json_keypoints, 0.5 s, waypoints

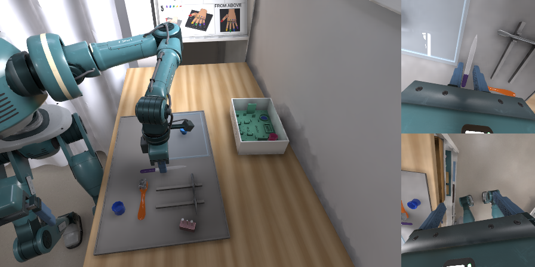R 413 54 92, 0 0 -100, 0 -100 0, 110. L 339 391 28, 0 0 -100, 95 -32 0, 23. Base. Camera 737 307 565, -62 33 -72, 46 89 1
{"right": {"points": [413.0, 53.8, 211.6, 413.1, 118.8, 91.6, 413.0, -11.2, 91.6]}, "left": {"points": [339.0, 390.9, 148.2, 359.6, 383.7, 28.3, 318.5, 397.8, 28.2]}, "base": [0.0, 0.0, 0.000]}

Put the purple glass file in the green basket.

{"right": {"points": [413.1, 53.8, 211.6, 413.1, 118.8, 91.6, 413.0, -11.2, 91.6]}, "left": {"points": [339.7, 390.4, 136.9, 349.5, 387.0, 16.9, 330.1, 393.6, 16.9]}, "base": [0.0, -0.1, 0.000]}
